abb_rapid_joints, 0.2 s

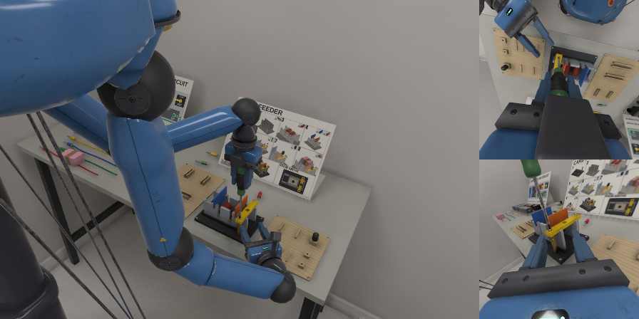R joints 52 -1 64 81 -96 61, 409 -280 89, 67 74 -8, 74 -67 0, 50. L joints -51 37 73 0 -110 -128, 430 -222 238, 0 -1 -100, -2 100 -1, 30. Torso joints 838. Base. Camera -264 -582 855, 73 39 -57, 50 -86 5
T_ROB_R: MoveAbsJ [51.8,-1.5,63.7,81.2,-96.1,61.4], vmax, fine, tool0;
T_ROB_R: g_MoveTo 49.6;
T_ROB_L: MoveAbsJ [-51.2,37.2,73.2,0.4,-110.1,-127.6], vmax, fine, tool0;
T_ROB_L: g_MoveTo 30.4;
Set_torso [838.2];
Set_base [0.0,0.0,0.0];

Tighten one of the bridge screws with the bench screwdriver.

T_ROB_R: MoveAbsJ [51.7,-1.4,63.6,81.2,-96.0,61.4], vmax, fine, tool0;
T_ROB_L: MoveAbsJ [-51.1,37.2,72.8,0.0,-109.8,-151.1], vmax, fine, tool0;
T_ROB_L: g_MoveTo 0.0;
Set_base [0.1,-0.2,0.0];
